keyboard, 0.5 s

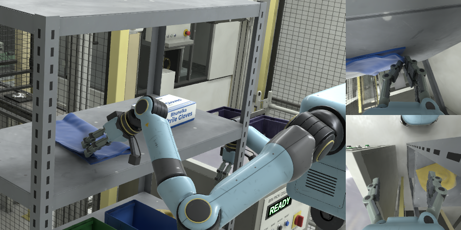R 302 905 2000, 0 100 0, -64 0 -77, 104. L -173 596 1460, -70 64 31, -58 -27 -76, 2. Camera 2004, 3 31 95, 100 -10 0

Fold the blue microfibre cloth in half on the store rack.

L> f7 s5 x2
